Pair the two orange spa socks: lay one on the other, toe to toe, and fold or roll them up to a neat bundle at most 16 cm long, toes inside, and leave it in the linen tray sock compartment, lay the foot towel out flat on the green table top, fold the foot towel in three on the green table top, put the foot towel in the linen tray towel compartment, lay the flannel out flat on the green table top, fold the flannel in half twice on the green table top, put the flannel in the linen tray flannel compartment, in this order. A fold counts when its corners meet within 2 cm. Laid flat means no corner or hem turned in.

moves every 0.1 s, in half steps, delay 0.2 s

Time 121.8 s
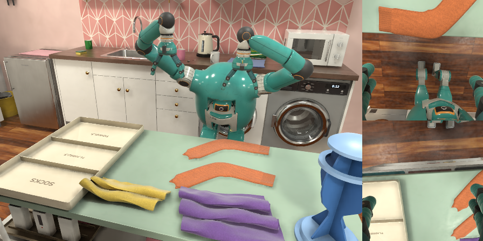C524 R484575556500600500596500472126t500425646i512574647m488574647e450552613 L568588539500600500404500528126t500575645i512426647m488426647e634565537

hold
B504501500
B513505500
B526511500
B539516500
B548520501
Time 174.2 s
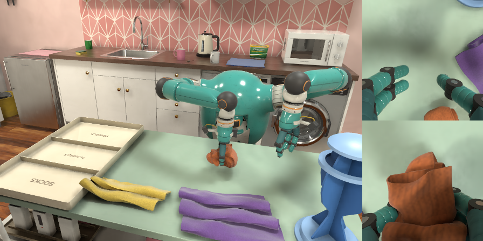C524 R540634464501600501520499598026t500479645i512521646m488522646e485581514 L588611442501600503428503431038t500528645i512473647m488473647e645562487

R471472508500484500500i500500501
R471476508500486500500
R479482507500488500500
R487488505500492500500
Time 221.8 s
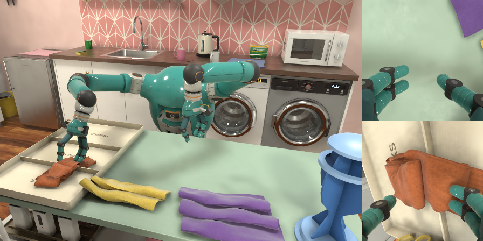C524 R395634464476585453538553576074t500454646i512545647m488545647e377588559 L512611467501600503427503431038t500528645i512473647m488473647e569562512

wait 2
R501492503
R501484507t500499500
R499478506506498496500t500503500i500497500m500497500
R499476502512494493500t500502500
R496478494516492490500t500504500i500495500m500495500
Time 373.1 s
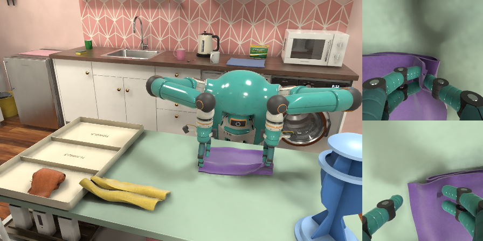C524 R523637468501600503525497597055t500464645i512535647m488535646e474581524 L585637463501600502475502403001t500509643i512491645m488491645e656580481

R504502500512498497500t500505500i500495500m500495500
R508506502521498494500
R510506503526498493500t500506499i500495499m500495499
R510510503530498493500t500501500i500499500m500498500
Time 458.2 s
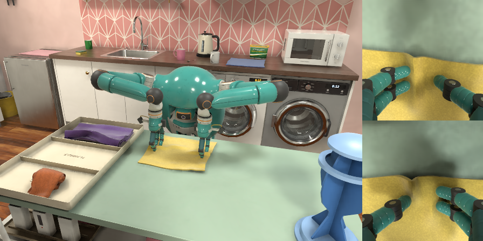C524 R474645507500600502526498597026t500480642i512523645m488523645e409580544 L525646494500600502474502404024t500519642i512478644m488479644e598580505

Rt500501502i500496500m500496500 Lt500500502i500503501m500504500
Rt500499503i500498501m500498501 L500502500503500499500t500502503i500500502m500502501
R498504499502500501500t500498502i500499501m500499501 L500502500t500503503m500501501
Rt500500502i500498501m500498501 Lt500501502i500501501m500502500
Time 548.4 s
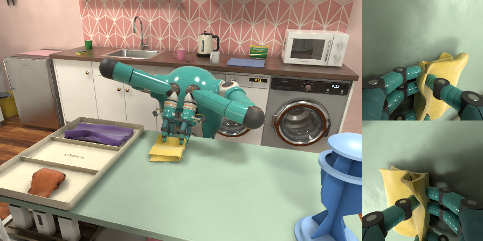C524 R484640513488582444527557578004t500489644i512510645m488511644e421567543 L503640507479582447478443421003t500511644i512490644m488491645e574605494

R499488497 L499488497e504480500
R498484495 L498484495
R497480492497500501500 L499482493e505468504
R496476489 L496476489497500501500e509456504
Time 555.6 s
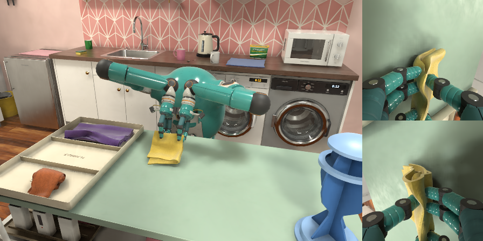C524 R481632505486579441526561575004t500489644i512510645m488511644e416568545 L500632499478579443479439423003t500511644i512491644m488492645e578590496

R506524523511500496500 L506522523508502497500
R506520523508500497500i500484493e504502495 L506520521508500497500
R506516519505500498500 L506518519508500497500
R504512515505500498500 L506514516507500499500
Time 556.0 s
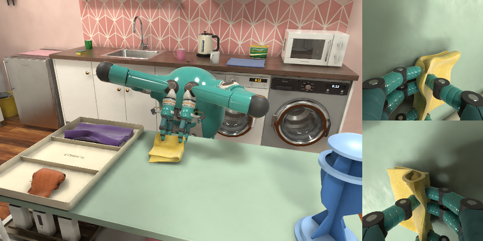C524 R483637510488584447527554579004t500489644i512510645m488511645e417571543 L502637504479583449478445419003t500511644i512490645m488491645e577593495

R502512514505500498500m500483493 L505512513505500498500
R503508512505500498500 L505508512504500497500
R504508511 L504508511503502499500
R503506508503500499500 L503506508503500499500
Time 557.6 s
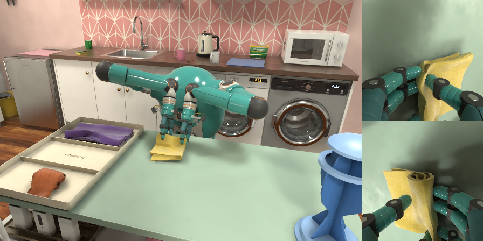C524 R483636513490587451528549582031t500475645i512523646m488523647e416570544 L503641509481587454476451416003t500510644i512490645m488491645e577594495

R498460499t500491500i500510500m500510500
R496472494504498500500
R495482487508498497500
R494486477511500496500
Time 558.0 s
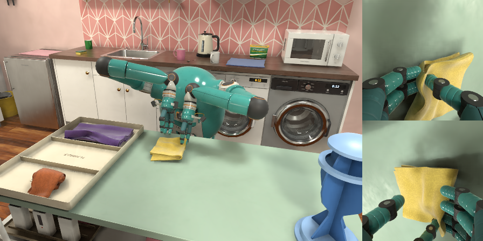C524 R483628513490587452528549582052t500465645i512534647m488534647e416566547 L503641509481587454476451416003t500510644i512490645m488491645e577595495

R492482471515500496500
R488486465519500494500
R486494460520498492500t500499500i500501500m500501500
R486500460521498493500
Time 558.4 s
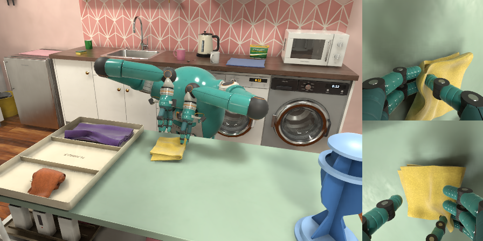C524 R482624508493592461529540587056t500463645i512536647m488536647e414566547 L503641509481587454476451416003t500510644i512490645m488491645e577595495

R486504460521498494500
R488508461521500494500
R485514462521500493500t500499500i500501500m500501500
R485518462521498493500
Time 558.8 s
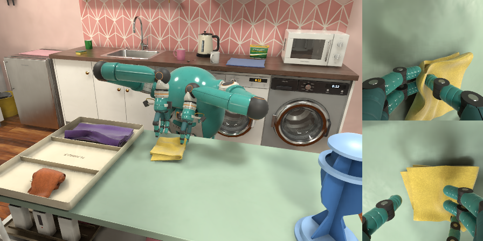C524 R479625499498597476529524593057t500462645i512536647m488537647e412570546 L503641509481587454476451416003t500510644i512490645m488491645e577595495

R485524462521498494500
R487528463518500495500
R489528468516500494500
R489524477512500495500
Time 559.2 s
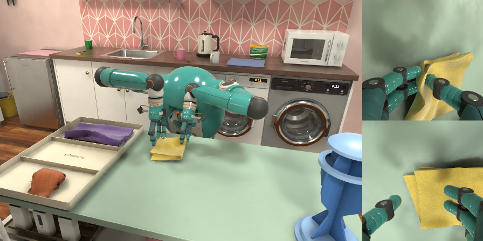C524 R476629492503600492529507595058t500462645i512537647m488537647e415576542 L503641509481587454476451416003t500510644i512490645m488491645e577595495

R494518486508500497500
R497510492
hold
hold
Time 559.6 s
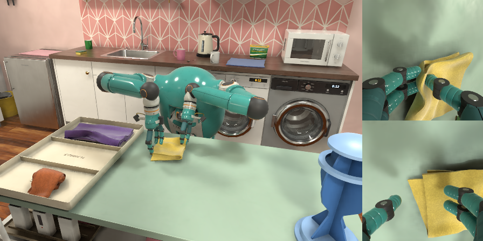C524 R474634487506600501529498596059t500462645i512537647m488537647e417581539 L503641509481587454476451416003t500510644i512490645m488491645e577595495

hold
R502502501501500498500
R503506499503500499500t500501500i500499500m500499500
R504512497505500498500t500504500i500497500m500497500
R505514498508498497500t500503500
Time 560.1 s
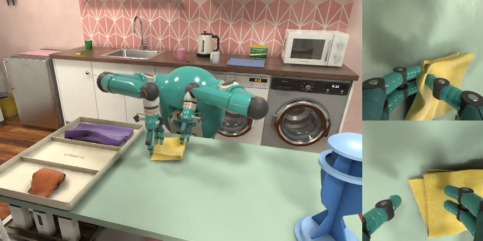C524 R475634487506600501529498596059t500462645i512537647m488537647e417581538 L503641509481587454476451416003t500510644i512490645m488491645e577595495

R505516498511498496500t500506499i500495499m500495499
R505518498510500498500t500502500i500497500m500497500
R504518497510500498500t500505500i500496500m500496500
R501518498511500496500t500501500i500499500m500499500
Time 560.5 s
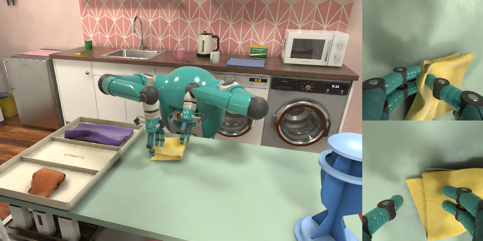C524 R476637487508599507528492596052t500465645i512534646m488534647e419584537 L503641509481587454476451416003t500510644i512490645m488491645e577595495

R501518498508500497500
R500518500505500498500t500499500
R500516500
R500516500
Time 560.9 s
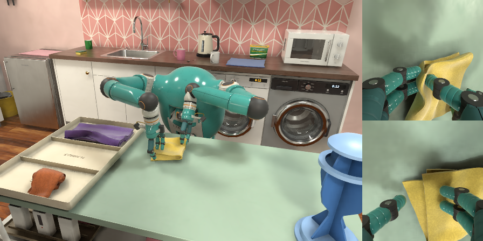C524 R476641486509599514528484595046t500468645i512531646m488532646e422587535 L503641509481587454476451416003t500510644i512490645m488491645e577595495

R500512500
R500510500e500498500
R499508497t500506499i500496500m500495500
R498506495503500499500t500514497i500490498m500490498
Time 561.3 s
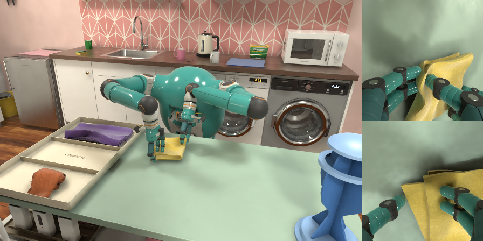C524 R476644487510598515528483594047t500468645i512531646m488532646e422589535 L503641509481587454476451416003t500510644i512490645m488491645e577595495

R498506495t500522493i500483496m500483496
R496504494503500499500t500523492i500479495m500479495
R496504494t500515495
R497504492502500501500t500504501i500491500m500491499
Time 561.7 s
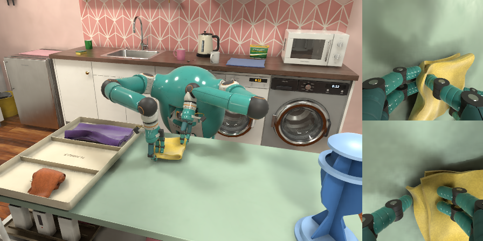C524 R476644486510598517528481594026t500481642i512525644m488524645e423589534 L503641509481587454476451416003t500510644i512490645m488491645e577594495

Rt500499502i500497501m500494500
R497504496500500500500t500497502i500499501m500496500
Rt500497502i500499501m500497500
Rt500496503i500500502m500499501
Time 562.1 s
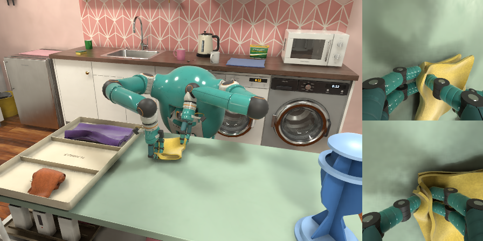C524 R476644485511598519528479594010t500489641i512515644m488517645e424589534 L503641509481587454476451416003t500510644i512490645m488491645e577594495

Rt500496502i500501501
Ri500501501m500499500
Rt500498501i500501501m500499500
hold
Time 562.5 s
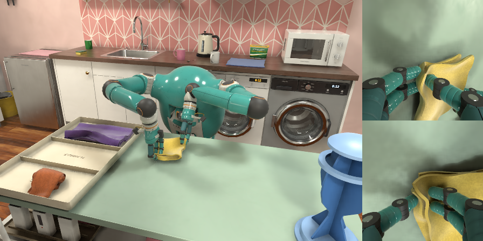C524 R476644485511598519527479594015t500485644i512516645m488518646e424589534 L503641509481587454476451416003t500510644i512490645m488491645e577594495

Ri500501501m500499500
R499502497t500497500i500503501m500501500 L500498496t500483491i500512495m500512494
R498498495t500496500i500504501m500502500 L497494492t500495498i500502500m500502499
R496498489t500487501i500513502m500511501 L497490492t500513501i500487501m500486501
R495498487t500495500i500506501m500504500 L499488493t500507501i500494501m500493501
R495494487t500490500i500513501m500511500 L501486498t500514501i500486501m500486501
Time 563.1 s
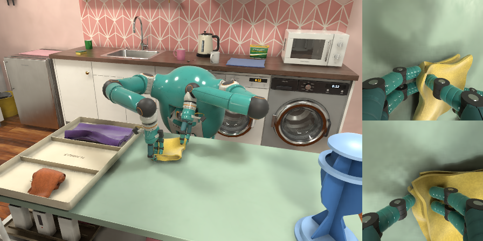C524 R476644485511598519527479594021t500481645i512517645m488519646e424589534 L503640508481587454476451416004t500511644i512489645m488490646e577594495

R497488492t500497500i500508500m500506500 L502484505t500505501i500495501m500495501
R498482495t500490501i500516500m500514500 L502480510t500511500i500489500m500489500
R500476496t500488500i500516500m500512500 L501474512t500503500i500497500m500497500
R501466498i500509500m500508500 L503464508t500510500i500490500m500490500
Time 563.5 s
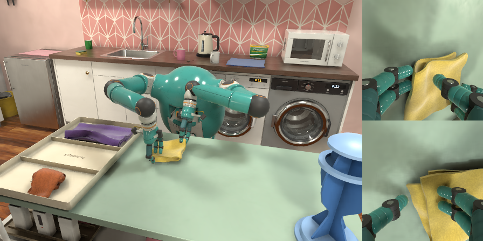C524 R475642482511598519527479594042t500470645i512529647m488530647e426589533 L503637508481587454476451416029t500524645i512477647m488477647e577592495

R502460501i500502500 L501458503t500510500i500490500m500490500
R504460502 L501456498e505470507
R505466503 L500460496t500504500
R505478503500498500500i500499500 L500476496502496501500e504478506
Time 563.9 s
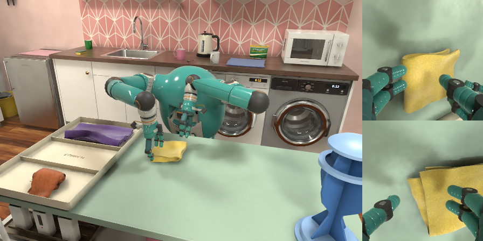C524 R475635482511598518527479594065t500459645i512542647m488540647e427585533 L503630510481587454476451416048t500533646i512468647m488468647e577588496

R506490501498494499500 L499492497502492501500
R506500501498488499500 L499502497504490502500e500484504
R506502501498486499500 L501504498505488503500
R509498500498482499500t500501500i500499500m500499500 L503502499505484504500e500488504
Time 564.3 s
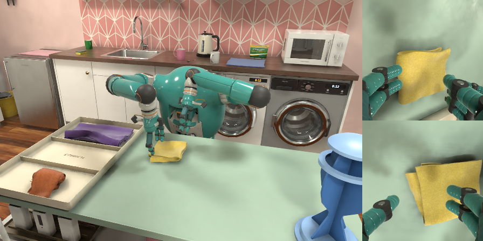C524 R476630482511598518526480595065t500459645i512541647m488540647e429583533 L504624509482587454479451415056t500537646i512464647m488464647e577583497

R512496499498478499500 L503504499507480504500
R513496500498476499500t500504500i500497500m500497500 L501502498509476504500
R515496501496474498500t500501500i500499500m500499500 L501504498509472504500m500501500
R517498502496470498500i500499500 L501504498509470504500
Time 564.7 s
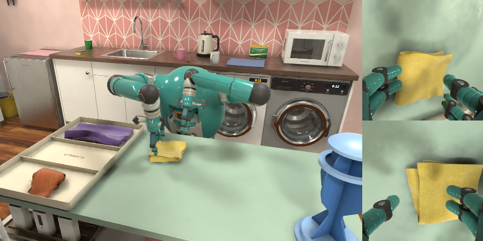C524 R478630482509598518512481597064t500459645i512540647m488540647e431583533 L504625509485589456490454411057t500537646i512464647m488464647e577581498

R518496504496468498500i500499500 L501504498511470505500e496490503
R518498504496468498500 L501504498511470505500
R518498504495466497500 L501504498511468505500
R518498504496466498500 L501504498511468505500
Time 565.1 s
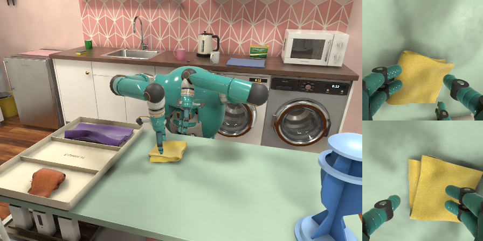C524 R481629483506598517491483598061t500460645i512539647m488539647e434583532 L504626508491591460512461409056t500537646i512464647m488464647e576580498

R518500504496468498500 L501504498511468505500t500499500i500501500
R518500504496468498500t500504500i500497500m500497500 L501506498513468506500
R516500503497468496500t500502500i500498500m500498500 L501506498513468506500
R516500503497468496500t500504500i500497500m500497500 L501504498511470505500
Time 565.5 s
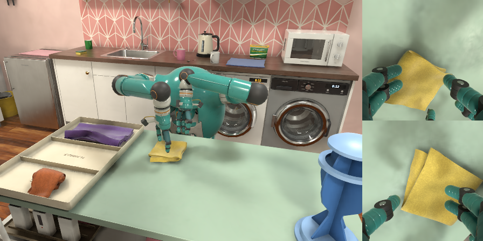C524 R485629484504599516466486593061t500460645i512539647m488539647e436583532 L505627508496594466535470411056t500537646i512464647m488464647e575580498

R518502504496468498500t500501500i500499500m500499500 L501504498510468507500e504498502
R517502506495466497500t500499500 L501506498511468505500
R517502506495466497500t500499500 L501504498511468505500
R517502506496468498500 L499504497511470505500
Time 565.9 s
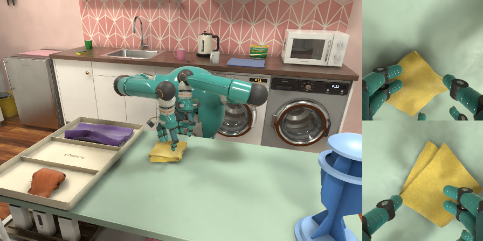C524 R489629485502599514444489582056t500464645i512536647m488536647e438583531 L505628508499596474557479420055t500537646i512464647m488464647e575581497

R519502507496468498500 L501504498511470505500t500499500m500501500
R519502507496468498500 L501506498511468505500i500501500
R517502506496468498500 L501506498511468505500
R517504506496468498500t500501500i500499500m500499500 L501504498511470505500
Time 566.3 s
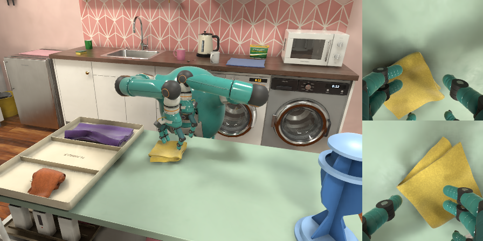C524 R493629486500599511425493566056t500463645i512536647m488536647e439583531 L505629508500598481575488434055t500537646i512464647m488464647e576582497

R515504505497470496500 L500504500510472507500
R513504506497474496500 L500506500508474506500e512496503
R513502506498478499500e502494501 L500506500507478504500e515460514
R511502505498482499500t500501500i500499500m500499500 L500504500508484502500e515430525
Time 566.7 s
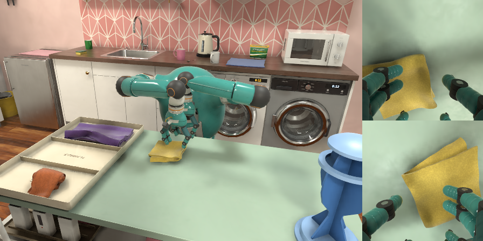C524 R496630487500600508412496547056t500463645i512536647m488536647e440584531 L505630508499599489588496453054t500536646i512465647m488465647e578583497

R509502504498484499500 L501500498505484503500e514424531
R505506503498488499500 L501502498505486504500e511442528
R504502502498490499500 L501500498503490504500e507460521
hold
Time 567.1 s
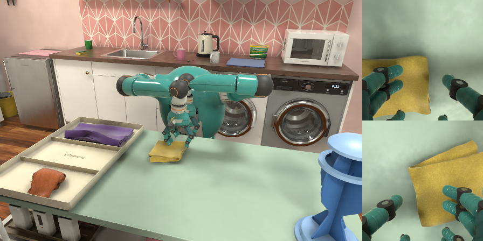C524 R498631489500600507406497533054t500464645i512535647m488535647e441583531 L505631508498600494594500466054t500536646i512465647m488465647e580571502

R502500501
hold
hold
R498500499500504500500 L499500497500504500500
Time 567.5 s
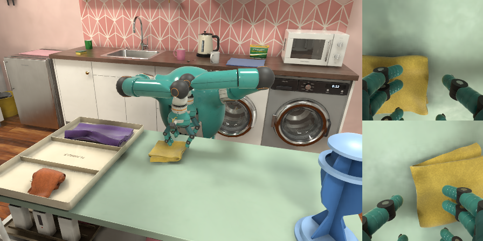C524 R499631489500600506404498529054t500464645i512535647m488535647e441584530 L505631508497600495595502470054t500536646i512465647m488465647e581566505

R495500496500508500500t500501500i500499500m500499500 L500500496500508500500
R492500494500512500500 L500500491500512500500
R490502493500514500500 L499500488500514500500t500499500m500501500
R488502492500518500500m500499500 L497500488500518500500t500496499i500503499m500504499
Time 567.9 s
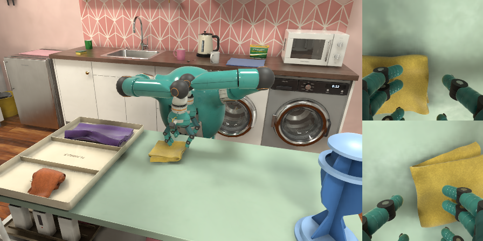C524 R499631488500600506405498532054t500464645i512535647m488535647e441584531 L505631507497600495595502467054t500536646i512465647m488465647e581567504

R487500491500522500500i500499500 L496500485500522500500t500498500i500502500m500502500
R485500490500526500500t500501500m500499500 L498500481500526500500t500497500i500503500m500503500
R483500489500528500500 L497500479500528500500t500499500i500500501m500501500
R481500489500530500500t500504499i500496499m500496499 L495500478500530500500t500501500m500499500
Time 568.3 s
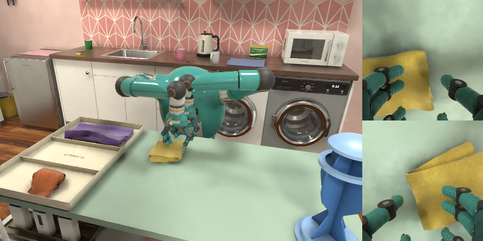C524 R496631487501600506410498544052t500465645i512534647m488534647e439584531 L505631504496600496589502455049t500534645i512467646m488467646e582568504

R480500490500532500500t500501500i500499500m500499500 L495500478500532500500t500501500i500501500m500499500e496504498
R480502490500532500500t500503500i500497500m500497500 L495500478500532500500i500501500m500499500
R480500490500532500500t500500501i500499500m500499500 L494500479500532500500m500501500
R483500489500532500500 L494502479500532500500t500496499i500503499m500503499
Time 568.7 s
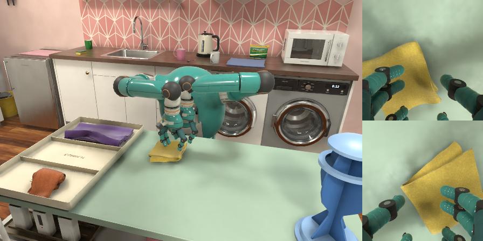C524 R493631484502600506423498563048t500467645i512532646m488532646e437584531 L504631500495600497577502436049t500533645i512467647m488467647e581570503

R482500491499532502500t500501500i500499500m500499500 L493502479500532500500t500499500i500501500m500501500
R479502492499532502500t500501500i500499500 L493500479500532500500t500496500i500503500m500503500
R479500492500532500500t500502500 L493500479500532500500t500501500i500500501m500499500
R479500492500532500500t500501500 L493502479500532500500t500497500i500503500m500502500
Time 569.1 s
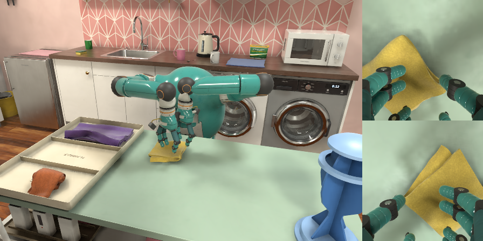C524 R489631482503600505440498580046t500468646i512531647m488531646e434584532 L503631495495600499559502419045t500531645i512469646m488469646e580572502

R480500495500532500500t500501500 L492502480500532500500t500500501i500501500m500500501
R480502495500532500500m500499500 L492502480500532500500m500501500
R480502495502532501500t500501500 L492502480500532500500t500499500i500501500
R479504497502532501500i500499500 L490502480500530500500t500500499i500500499m500501500
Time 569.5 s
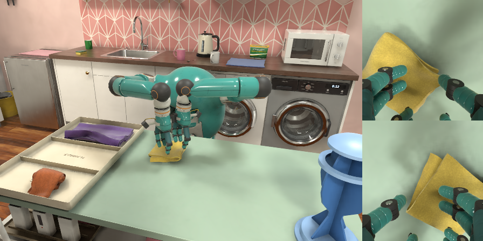C524 R484631481504600504461498592044t500469646i512530647m488530647e431584533 L501632491495600500538502407042t500530645i512471647m488470647e578575500

R479504497500532500500t500501500 L490504480499530502500t500499500i500501500m500501500
R479504497500530500500i500499500m500499500e482492509 L489506481499532502500
R479504497500528500500t500501500 L489504481498530499500
R481504497500526500500t500505499i500497500m500497500 L488504483498526499500m500501500
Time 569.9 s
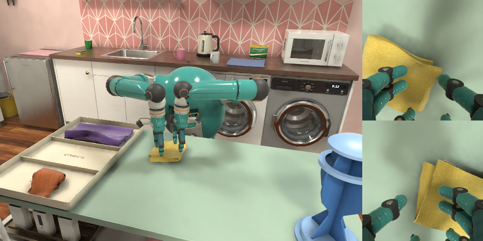C524 R480632480505600504485497599043t500470646i512530647m488530647e428584533 L499632486494600502515503401042t500530645i512471646m488471647e576577499

R483506498500524500500t500501500i500499500m500499500 L489504486500524500500
R487504498500520500500 L493502488500520500500
R489504499500516500500 L494502490500516500500
R491502500500512500500t500499500 L495502493500512500500
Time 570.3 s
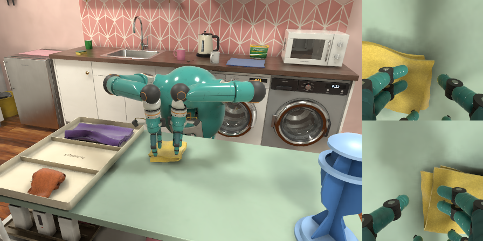C524 R476633479505600503505497600038t500473645i512528647m488528646e425583535 L497633482495600503494502400040t500529646i512472647m488471647e572578498

R494502499500510500500 L496500494500508500500
L498500495500504500500
hold
hold
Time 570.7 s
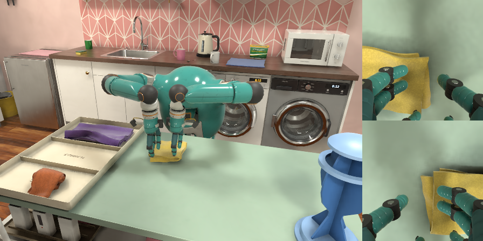C524 R474634479506600502515497599039t500471646i512528647m488528647e423583535 L496633481495600503485502401040t500529646i512472647m488472647e570579497

hold
R497498501501502498500i500499500 L500502500502500501500t500499500i500501500m500501500
R495498502503506499500 L500504500504500500500
R492500503505510498500 L498508499507500499500
R492500503506512496500t500501500 L496512498508502497500
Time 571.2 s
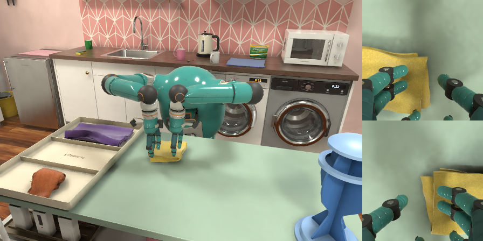C524 R474634479506600502516497599040t500471646i512528647m488528647e423583535 L496633480495600504484503401040t500529646i512472647m488472647e570580497

R491500505506514496500m500499500 L496514498510502498500
R488502505507518495500 L498516499512500499500m500501500
R488502505510522494500 L498518499512500499500
R486502506510524494500t500501500 L496518498512500497500
